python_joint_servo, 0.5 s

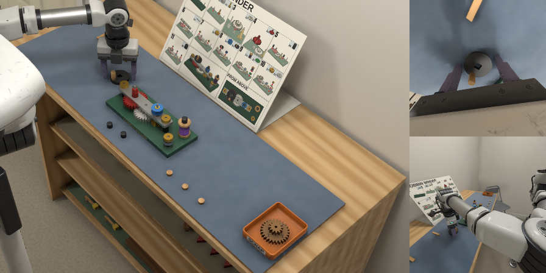R joints -74 90 91 105 90 90 107, 699 178 24, 0 0 -100, 67 -75 0, 72. Torso joints 592. Base. Camera -184 -929 1235, 53 45 -72, 69 -72 5
arm.servo_j([-1.289, 1.566, 1.582, 1.838, 1.578, 1.562, 1.864])
arm.gripper.move(0.072)
torso.move(0.592)
base.move(0.000, 0.000, 0.000)

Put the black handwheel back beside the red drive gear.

arm.servo_j([-1.292, 1.565, 1.584, 1.841, 1.580, 1.560, 1.863])
arm.gripper.move(0.060)
